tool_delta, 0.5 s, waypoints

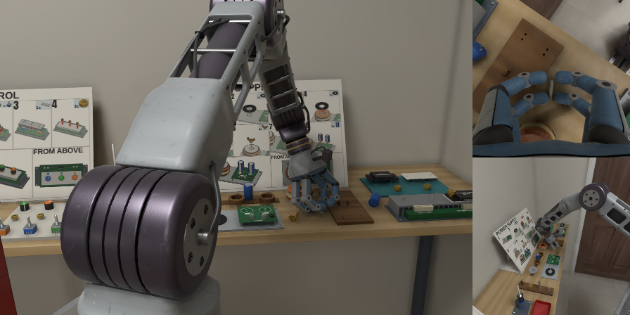R 196 466 976, 33 89 -32, -76 5 -65, 11, tips 19 -13 131, 18 13 130, -18 13 130, -18 -13 129. Base. Camera 476, -1 32 95, 100 2 0

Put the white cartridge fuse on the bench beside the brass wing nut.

R498501500496501509502t500499501i500501501m500501501r500499501 B500500500
